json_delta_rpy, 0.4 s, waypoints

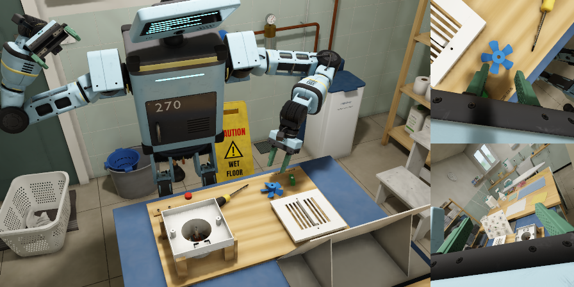R 214 -345 584, 89 45 -7, 37 -82 -44, 110. L 330 291 107, 20 -34 -92, -84 -54 1, 46. Base. Camera 1322 -148 988, -79 17 -59, 24 97 -3

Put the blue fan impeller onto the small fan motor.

{"right": {"position": {"x": -0.7, "y": 0.1, "z": 0.3}}, "left": {"position": {"x": 24.4, "y": -19.9, "z": -65.2}, "rotation": {"roll": 0.1, "pitch": -0.5, "yaw": 0.0}}, "base": {"forward": -0.2, "left": 0.2, "turn_left": 0.0}}
